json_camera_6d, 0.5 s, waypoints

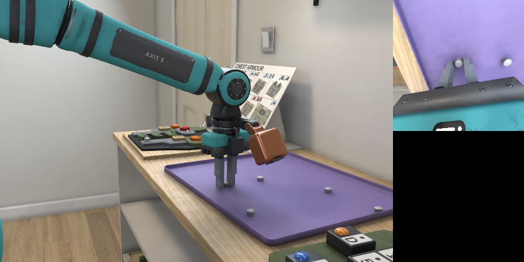R 68 120 961, 0 98 21, 81 -12 58, 23. Base. Camera 333, 0 -98 -21
{"arm": {"position": [0.068, 0.120, 0.961], "rotation": [-0.588, -0.168, 0.791, 0.809, -0.119, 0.576], "gripper": 0.023}, "base": [0.000, 0.000, 0.000]}

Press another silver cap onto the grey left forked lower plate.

{"arm": {"position": [0.068, 0.107, 0.959], "rotation": [-0.580, -0.165, 0.798, 0.814, -0.117, 0.568], "gripper": 0.007}, "base": [0.000, 0.000, 0.000]}
